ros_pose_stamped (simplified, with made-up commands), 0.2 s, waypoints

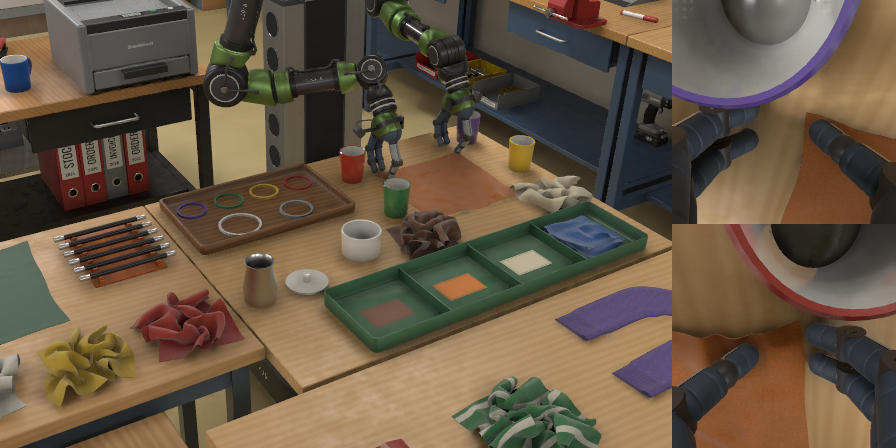R 262 -26 17, 0 0 -100, -100 1 0, 33, tips 0 -26 145, 12 23 146, -12 24 146. L 229 204 19, -7 -6 -100, 99 11 -8, 34, tips 0 26 146, 12 -25 147, -12 -25 146. Base. Camera 1861 -1159 1003, -73 46 -50, 52 85 1
right_pose: {position: {x: 0.2623, y: -0.0263, z: 0.0170}, orientation: {x: 0.703, y: -0.711, z: 0.001, w: 0.003}}
right_gripper: {position: 0.0327}
right_thumb: {thumb_x: 0.0000, thumb_y: -0.0261, thumb_z: 0.1451}
right_index: {index_x: 0.0115, index_y: 0.0231, index_z: 0.1465}
right_middle: {middle_x: -0.0115, middle_y: 0.0242, middle_z: 0.1465}
left_pose: {position: {x: 0.2290, y: 0.2038, z: 0.0195}, orientation: {x: -0.664, y: -0.746, z: 0.045, w: 0.009}}
left_gripper: {position: 0.0336}
left_thumb: {thumb_x: 0.0000, thumb_y: 0.0259, thumb_z: 0.1456}
left_index: {index_x: 0.0115, index_y: -0.0250, index_z: 0.1468}
left_middle: {middle_x: -0.0115, middle_y: -0.0246, middle_z: 0.1464}
base: {forward: 0.0000, left: 0.0000, turn_left: 0.000}

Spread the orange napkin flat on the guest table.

right_pose: {position: {x: 0.2544, y: -0.0252, z: 0.0159}, orientation: {x: 0.702, y: -0.712, z: -0.001, w: 0.005}}
right_gripper: {position: 0.0337}
right_thumb: {thumb_x: 0.0000, thumb_y: -0.0275, thumb_z: 0.1451}
right_index: {index_x: 0.0115, index_y: 0.0237, index_z: 0.1465}
right_middle: {middle_x: -0.0115, middle_y: 0.0240, middle_z: 0.1463}
left_pose: {position: {x: 0.2216, y: 0.2057, z: 0.0164}, orientation: {x: -0.664, y: -0.746, z: 0.049, w: 0.011}}
left_gripper: {position: 0.0338}
left_thumb: {thumb_x: 0.0000, thumb_y: 0.0255, thumb_z: 0.1459}
left_index: {index_x: 0.0115, index_y: -0.0251, index_z: 0.1468}
left_middle: {middle_x: -0.0115, middle_y: -0.0247, middle_z: 0.1464}
base: {forward: -0.0001, left: 0.0002, turn_left: 0.000}
